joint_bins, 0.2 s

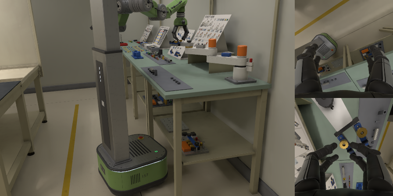R joints -27 -20 79 50 134 134 -4, 448 8 1024, 2 8 -100, -95 30 0, 31, tips 18 -24 146, 18 23 147, -18 23 147, -18 -23 147. L joints 100 -18 47 89 105 165 -128, 22 539 992, 0 0 -100, 68 73 0, 126, tips 18 74 147, 18 -74 147, -18 -74 147, -18 74 147. Torso joints 836. Base. Camera -643 -1604 1196, 42 85 -30, 89 -46 -4

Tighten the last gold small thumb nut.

128 127 127 130 131 125 127 63 128 128 128 128 128 128 128 128 128 128 128 128 128 128 128 128 128 128 128 255 128 128 128 128 128 128 128 128 128 128 128 128 128 128 128 128
